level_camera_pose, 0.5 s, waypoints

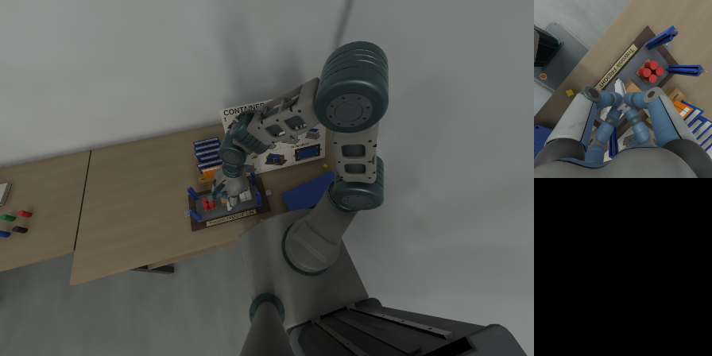R -132 654 281, -21 98 -7, -25 2 97, 10, tips 0 -15 156, 14 0 157, 0 14 157, -14 0 156. Base. Head -17 62. Camera 786, 0 88 47, 100 0 0
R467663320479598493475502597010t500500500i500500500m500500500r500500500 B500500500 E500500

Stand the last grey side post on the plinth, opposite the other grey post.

R466665321479597488474506596000t500519489i467500476m500466475r532500476 E501500
